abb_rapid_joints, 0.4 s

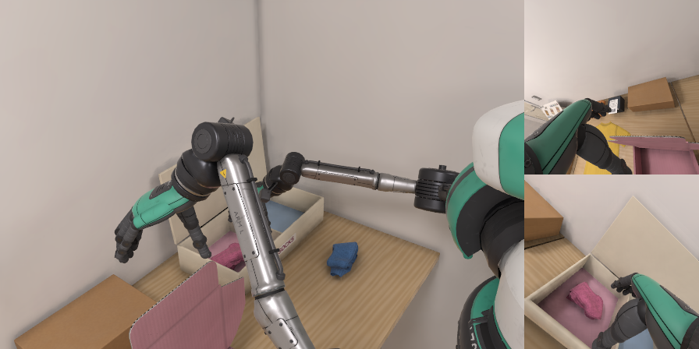R joints 12 61 -2 80 49 -53 16, 514 -572 140, 6 -3 -100, 93 -35 7, 96, tips 15 -9 124, 21 102 126, 3 102 125, -12 103 122, -28 100 105. L joints 77 -16 -35 71 10 -110 40, 548 -95 430, 0 0 -100, -100 0 0, 96, tips 15 12 123, 21 -106 124, 4 -106 125, -13 -107 122, -28 -104 102. Torso joints 323. Base. Camera 300 486 913, 14 -85 -50, -99 -15 -3
T_ROB_R: MoveAbsJ [12.0,60.9,-2.0,80.4,49.3,-53.1,16.5], vmax, fine, tool0;
T_ROB_R: g_MoveTo 95.6;
T_ROB_R: Set_thumb [14.8,-8.6,124.1];
T_ROB_R: Set_index [21.4,101.7,125.5];
T_ROB_R: Set_middle [3.5,102.2,125.4];
T_ROB_R: Set_ring [-12.4,102.6,121.7];
T_ROB_R: Set_little [-27.6,100.1,104.6];
T_ROB_L: MoveAbsJ [76.8,-16.4,-34.8,70.7,9.7,-109.6,40.3], vmax, fine, tool0;
T_ROB_L: g_MoveTo 96.0;
T_ROB_L: Set_thumb [15.1,12.0,123.1];
T_ROB_L: Set_index [21.1,-105.7,124.2];
T_ROB_L: Set_middle [4.0,-106.2,125.3];
T_ROB_L: Set_ring [-12.5,-106.9,121.5];
T_ROB_L: Set_little [-28.1,-104.4,102.2];
Set_torso [323.1];
Set_base [0.0,0.0,0.0];

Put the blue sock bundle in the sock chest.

T_ROB_R: MoveAbsJ [-23.5,58.2,28.8,95.9,54.7,-52.7,11.4], vmax, fine, tool0;
T_ROB_R: g_MoveTo 95.8;
T_ROB_R: Set_thumb [14.8,-8.8,124.1];
T_ROB_R: Set_index [21.4,101.8,125.5];
T_ROB_R: Set_middle [3.5,102.3,125.4];
T_ROB_R: Set_ring [-12.4,102.7,121.7];
T_ROB_R: Set_little [-27.8,101.5,103.8];
T_ROB_L: MoveAbsJ [77.1,-16.5,-34.7,70.7,9.7,-109.8,40.3], vmax, fine, tool0;
Set_torso [321.1];
Set_base [0.0,0.1,0.0];
